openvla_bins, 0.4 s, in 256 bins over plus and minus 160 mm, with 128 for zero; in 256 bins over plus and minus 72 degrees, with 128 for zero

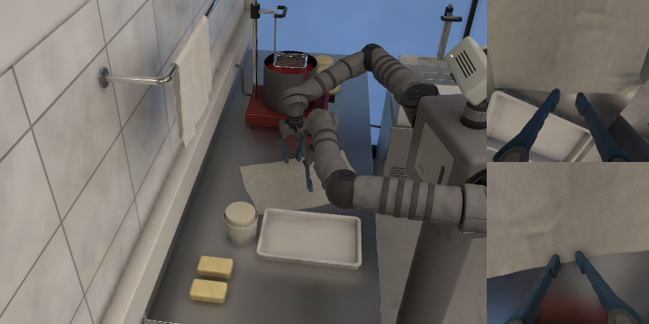R 186 -18 1938, 1 80 60, -97 14 -17, 32. L 248 78 1703, 3 79 62, 99 -13 11, 34. Camera 1168, -2 -80 -60

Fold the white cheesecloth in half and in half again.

127 126 131 128 128 128 66 125 129 128 126 125 127 64
